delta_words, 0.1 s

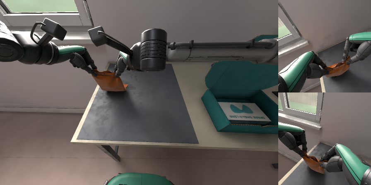R -86 230 313, -48 86 14, -6 -19 98, 0, tips 16 39 126, 26 49 125, 8 49 127, -10 43 56, -22 42 51. L -177 224 314, 32 94 13, -3 15 -99, 0, tips 15 -40 126, 17 -53 126, 7 -45 62, -10 -43 56, -22 -42 51. Base. Head 3 34. Camera 393, -1 74 67, 100 1 0

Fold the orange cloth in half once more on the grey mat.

R down 12 near 10 tipnear 1t502528488i494487494m497487492r499500500l500500500 L right 1 down 11 near 10 tipnear 2t502482494i502517494m500501501r500500500l500500500 B500500500 E501500
